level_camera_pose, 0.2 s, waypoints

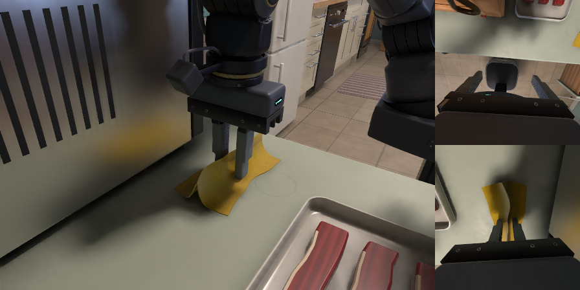R 24 236 361, 0 100 0, -83 0 55, 21. L 348 76 317, 0 100 0, -82 0 57, 110. Camera 1130, 1 49 87, 100 -2 0
R506559340500600500417500555021 L587519329500600500418500557110

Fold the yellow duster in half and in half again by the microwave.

R506559340500600500416500554011
